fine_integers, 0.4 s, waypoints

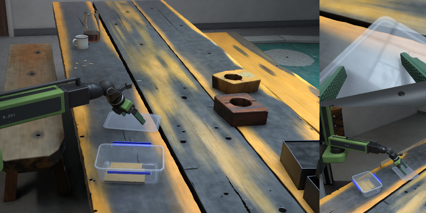R 758 -268 25, 63 -13 -77, -20 -98 0, 110. Camera -810 -1292 969, 79 44 -43, 51 -86 4
75783,-26823,2465,28769,-2887,10372,10992

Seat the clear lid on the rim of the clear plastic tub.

74589,-19803,2271,29912,1499,10597,11000
